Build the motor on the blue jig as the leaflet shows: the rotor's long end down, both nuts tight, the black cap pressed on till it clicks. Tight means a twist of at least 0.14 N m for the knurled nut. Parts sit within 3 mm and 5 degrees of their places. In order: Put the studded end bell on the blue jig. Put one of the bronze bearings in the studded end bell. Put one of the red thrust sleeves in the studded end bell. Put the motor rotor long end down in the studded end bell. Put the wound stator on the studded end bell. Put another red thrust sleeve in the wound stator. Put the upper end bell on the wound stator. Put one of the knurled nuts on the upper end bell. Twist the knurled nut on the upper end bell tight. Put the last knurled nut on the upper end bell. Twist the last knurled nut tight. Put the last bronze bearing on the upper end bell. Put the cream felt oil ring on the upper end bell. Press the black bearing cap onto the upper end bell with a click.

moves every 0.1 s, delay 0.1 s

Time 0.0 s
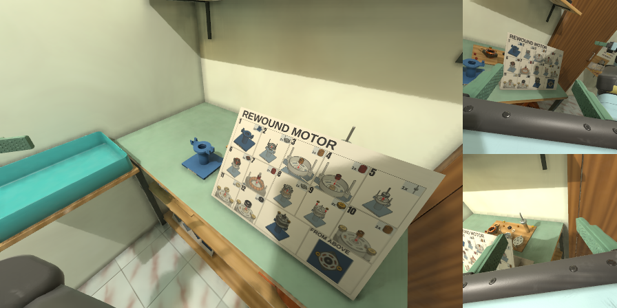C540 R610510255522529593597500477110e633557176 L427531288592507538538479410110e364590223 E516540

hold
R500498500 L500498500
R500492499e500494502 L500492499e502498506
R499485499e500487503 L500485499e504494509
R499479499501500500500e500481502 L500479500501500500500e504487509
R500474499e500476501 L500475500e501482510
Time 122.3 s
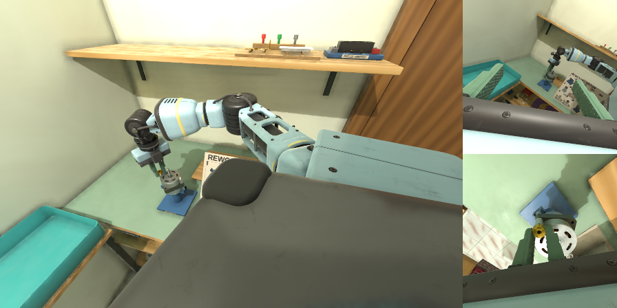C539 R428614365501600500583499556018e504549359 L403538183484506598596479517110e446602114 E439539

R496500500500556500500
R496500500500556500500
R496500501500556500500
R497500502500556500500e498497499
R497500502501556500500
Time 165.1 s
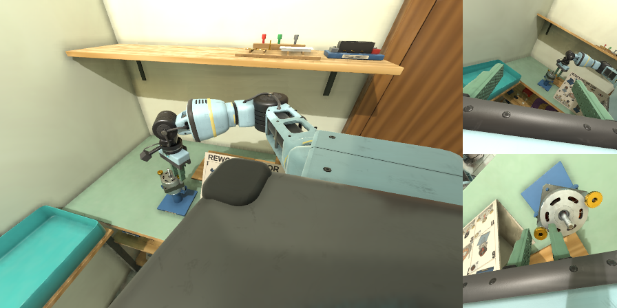C539 R449613359500600500413500549028e525550363 L403538183484506598596479517110e446602114 E439539

R500500500500456500500e499497500
R500500500500456500500
R500500501500456500500
R500500500500456500500
R500500500500456500500
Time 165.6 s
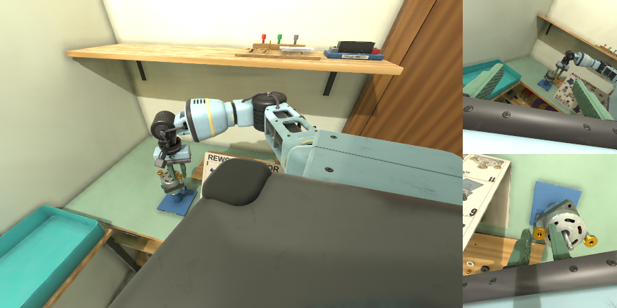C539 R449614359500600500405500469028e525550363 L403538183484506598596479517110e446602114 E439539

R500500500500456500500
R500500500500456500500e500497500
R500500500500456500500
R499500500500456500500
R500501500500456500500
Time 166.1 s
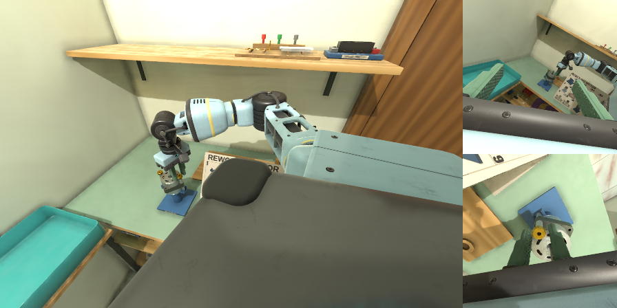C539 R449613359500600500457500410028e525549363 L403538183484506598596479517110e446602114 E439539

R500500500500460500500e500493500
R501500500500476500500
R500499500
hold
hold
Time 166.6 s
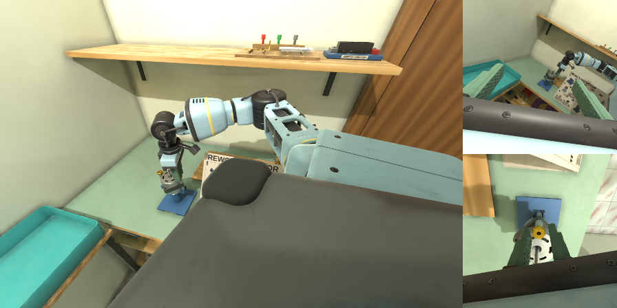C539 R449614360500600500502500400028e525548364 L403538183484506598596479517110e446603114 E439539

R500500500500523500481
R500500500500546500500e499498500
R500500500500556500500
R500500499500557500500
R500500499500556500500
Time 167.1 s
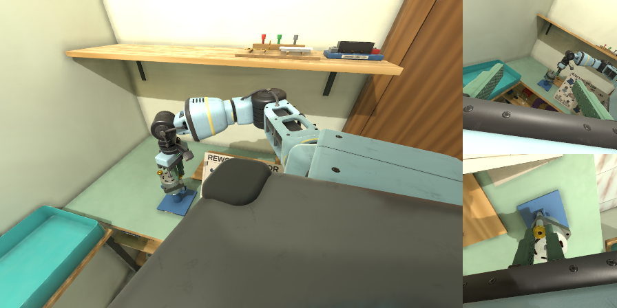C539 R449614360500600500442500419018e525548363 L403538183484506598596479517110e446602114 E439539

R500500498500556500500
R500500498500556500500e499498500
R500501498500556500500
R499501498499557500500
R499501498499557500500
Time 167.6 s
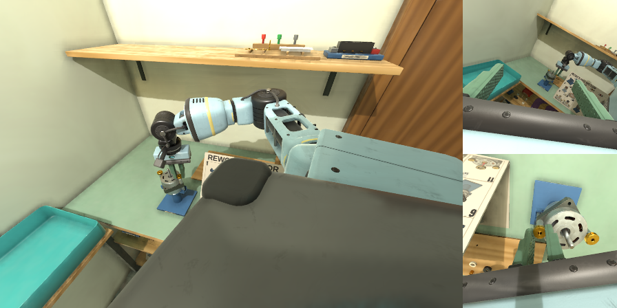C539 R449614360500600501400500509018e525548363 L403538183484506598596479517110e446602114 E439539

R499501498500556500500
R499501498500556500500e500498500
R499501499500556500500
R499501499500557501500
R499501499500557501500
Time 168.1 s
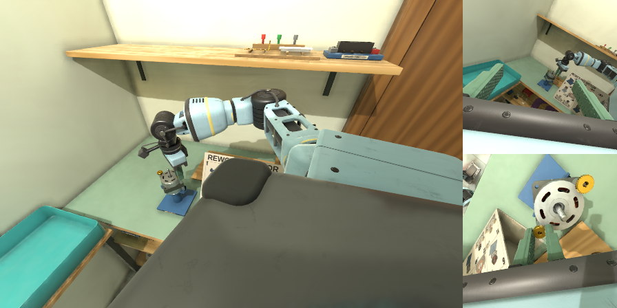C539 R448614360501600500458500591018e525548364 L403538183484506598596479517110e446603114 E439539

R499501499500556501500
R499501499500556500500e499498500
R499501500500556500500
R499501500500556500500
R499501500500557500500
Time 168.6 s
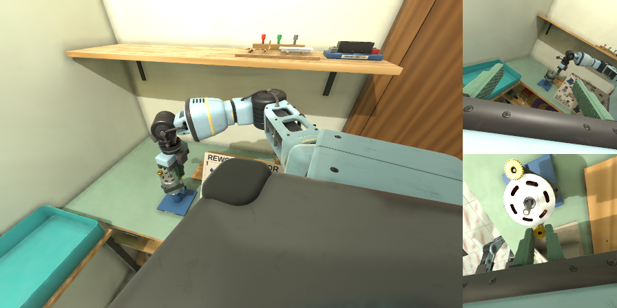C539 R448614360501600500557500582018e525548364 L403538183484506598596479517110e446602114 E439539

R499501500500557501500
R499501500500556500500e500498500
R499501500500556500500
R500501500500556500500
R500501500500557500500
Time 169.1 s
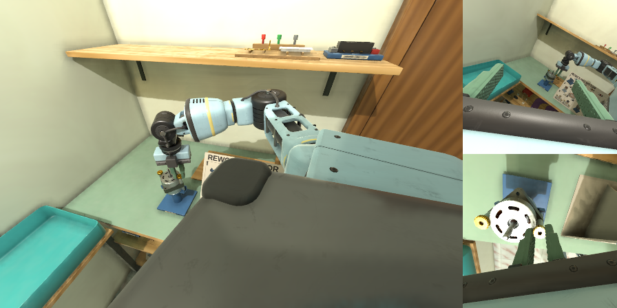C539 R448614360500600500600500491018e525548364 L403538183484506598596479517110e446602114 E439539

R500501500500556500500
R500501499500556500500e500499500
R500501499500552500500
R500501499500533500500
R500501499500512500500
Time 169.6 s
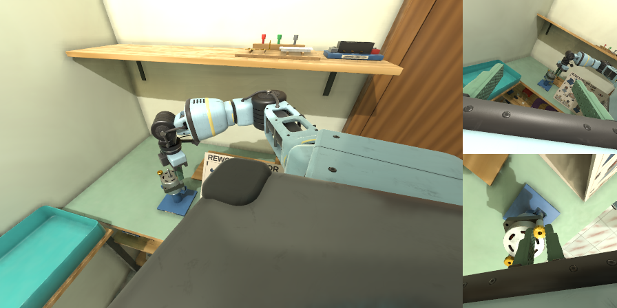C539 R449614360500600500548500412018e525548363 L403538183484506598596479517110e446602114 E439539

R501501499500502500500
hold
hold
R500501499500475500514
R500501499500451500510
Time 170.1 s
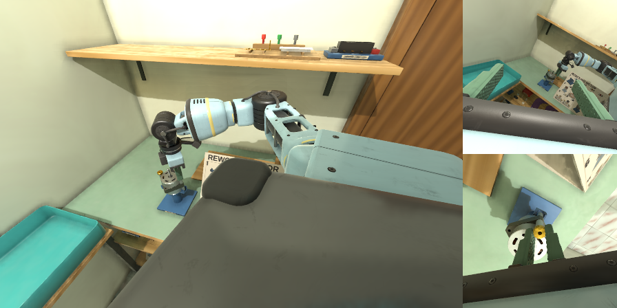C539 R449614360499600500547500412018e525549363 L403538183484506598596479517110e446602114 E439539

R501501499500441500500e499498500
R501501499500439500500
R501501499500439500500
R500501499500440500500
R500500500500441500500
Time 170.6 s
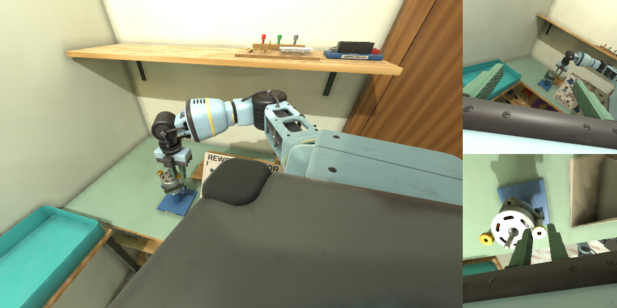C539 R449614360500600499600500500028e525549363 L403538183484506598596479517110e446602114 E439539

R500500500500441500500e499497500
R500500500500441500500
R499500500500441500500
R500501499500441500500
R500501500500441500500
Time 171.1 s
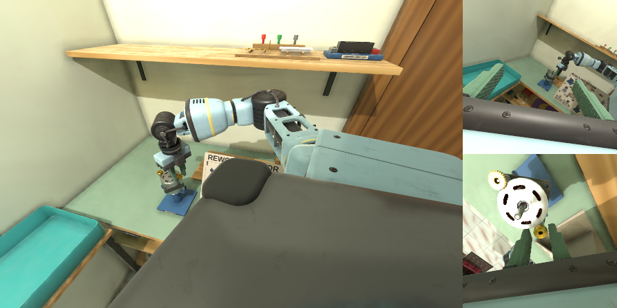C539 R448614359501600500545500589028e525548363 L403538183484506598596479517110e446602114 E439539

R501500500500441500500e501497501
R500500500500442500500
R500500500500442500500
R499499500500441501500
R500501500500441500500
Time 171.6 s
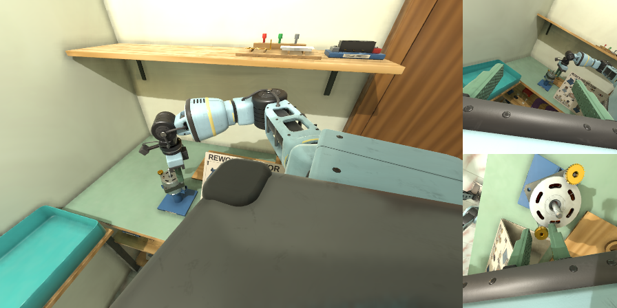C539 R449614359500600500442500581028e525548363 L403538183484506598596479517110e446602114 E439539

R500500500500441500500e499497500
R500500500500441500500
R500500500500441500500
R501501500500441499500
R500500500500441499500
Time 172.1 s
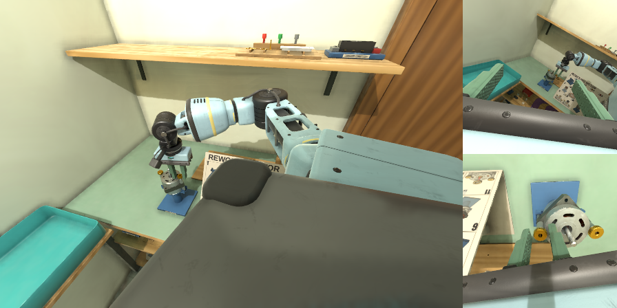C539 R449614359500600501401500485028e525548363 L403538183484506598596479517110e446602114 E439539

R499500500500441500500e499497499
R499500500500441500500
R500499500500441500500
R501502500500445499500
R500500500500465500500
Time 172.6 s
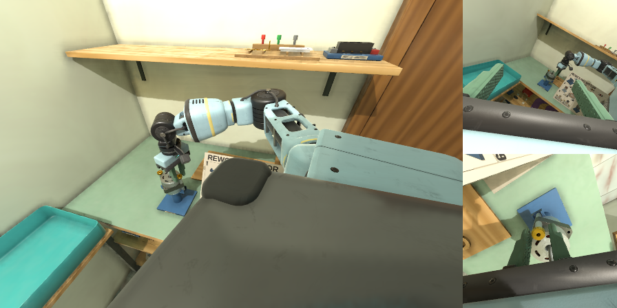C539 R449614359500600500467500406028e525548364 L403539183484506598596479517110e446603114 E439539

R500500500500487500500
hold
hold
R500500500500525500481
R499500500500549500500e499498500
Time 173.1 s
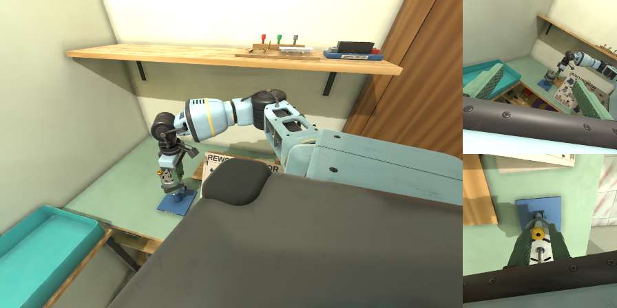C539 R449614359500600500484500401028e525548363 L403538183484506598596479517110e446603114 E439539

R499500500500559500500
R499500498500559500500
R499500498500559500500
R498500498500559500500e498498500
R498500499499560500500
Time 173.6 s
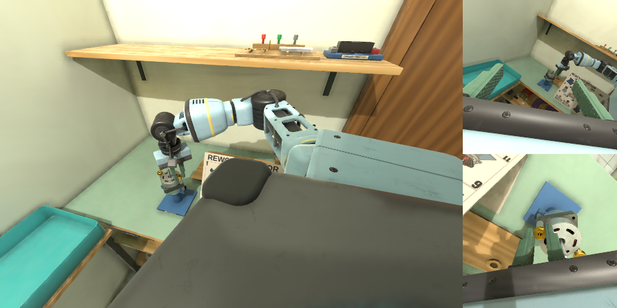C539 R449614359500600501405501468018e524548363 L403538183484506598596479517110e446602114 E439539

R498500499499560501500
R498500499500559501500
R498500500500559500500
R498500500500559500500e499498500
R498500500500560500500
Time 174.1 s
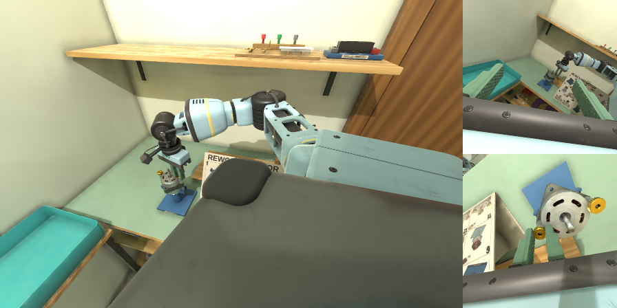C539 R448614360501600500428501570018e524548363 L403538183484506598596479517110e446602114 E439539

R498500500500560500500
R499500501501559501500
R499500501501559501500e501499500
R500501501500560500500
R500501501500559500500
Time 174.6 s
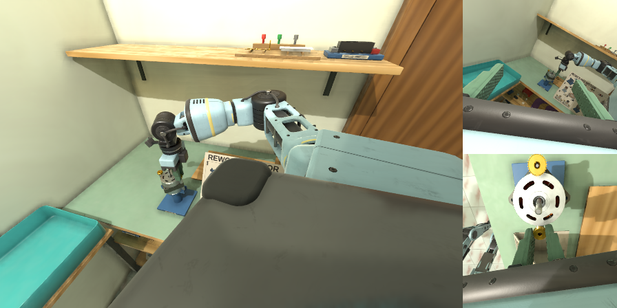C539 R448614360500600500530500595018e525548364 L403538183484506598596479517110e446602114 E439539

R500500501500559500500
R500501500500559500500e500498500
R501501500500560500500
R501501500500560500500
R501501499500559500500
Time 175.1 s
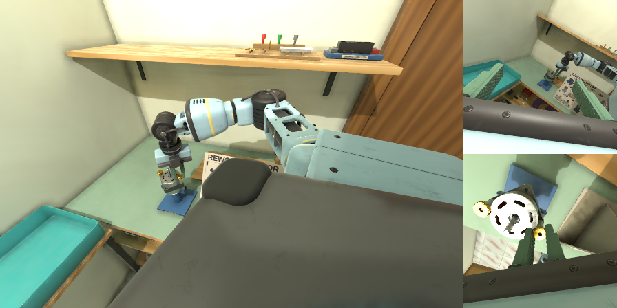C539 R448614360500600499599500516018e525548364 L403538183484506598596479517110e446602114 E439539

R501501499500559499500
R501501499500559499500e499499500
R501501498500559500500
R501501498500555500500
R501501498499535500500
